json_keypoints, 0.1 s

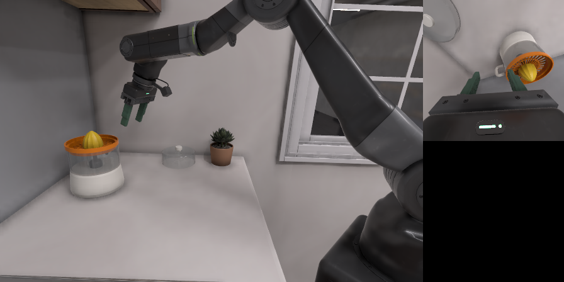R 766 244 202, 33 20 -92, -49 87 1, 63. Camera 58 527 370, 71 -64 -31, -66 -75 3
{"arm": {"points": [726.5, 220.3, 312.5, 786.5, 208.3, 201.2, 745.4, 280.4, 202.3]}}

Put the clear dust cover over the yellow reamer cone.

{"arm": {"points": [727.6, 174.8, 294.5, 783.7, 159.2, 182.2, 749.1, 231.2, 183.4]}}
